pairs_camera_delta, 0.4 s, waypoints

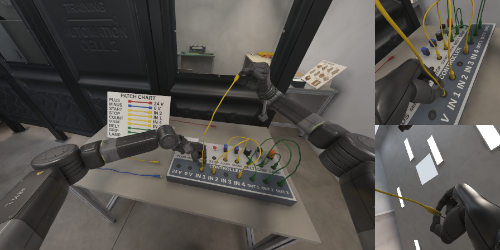R 174 -180 438, -94 -34 5, 1 -17 -99, 1, tips 18 34 106, 19 55 108, 7 45 63, -10 43 56, -22 42 51. L 63 178 566, 24 90 37, -79 41 -47, 0, tips 15 -41 125, 22 -55 127, 7 -45 63, -10 -43 56, -22 -42 51. Base. Head 0 34. Camera 1383, 0 -79 -61

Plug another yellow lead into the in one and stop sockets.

R: position x=+0 y=+0 z=-1 grip=-1 thumb thumb_x=+3 thumb_y=+15 thumb_z=-8 index index_x=+4 index_y=-15 index_z=-12 middle middle_x=+0 middle_y=+0 middle_z=+1 ring ring_x=+0 ring_y=+0 ring_z=+0 little little_x=+0 little_y=+0 little_z=+0 | L: position x=-1 y=+13 z=+9 rotation rx=-0.1 ry=-0.1 rz=+0.2 thumb thumb_x=+1 thumb_y=-10 thumb_z=-3 index index_x=-4 index_y=+11 index_z=-3 middle middle_x=+0 middle_y=+1 middle_z=+2 ring ring_x=-1 ring_y=+0 ring_z=+0 little little_x=+1 little_y=+1 little_z=+1 | base forward=+0 left=+0 turn_left=+0.0 | head pan=-0.1 tilt=+0.0
